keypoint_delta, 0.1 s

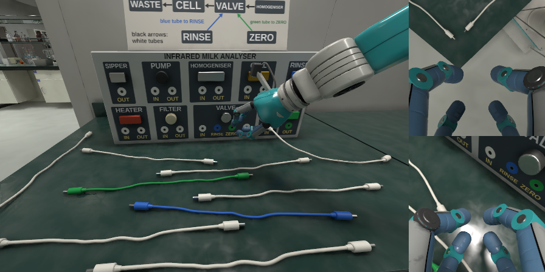R 92 163 396, -55 66 51, 82 52 22, 22, tips 0 -17 123, 17 0 123, 0 18 123, -18 0 123. L -318 -68 137, 0 100 0, 100 0 8, 40, tips 0 27 123, 27 0 123, 0 -27 123, -27 0 123. Base. Head -5 26. Camera 273, 0 44 90, 100 0 0

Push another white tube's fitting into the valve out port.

R482503500485501474489505486t500500500i500500500m500500500r500500500 L500500500504500501495500500t500500500i500500500m500500500r500500500 E499500
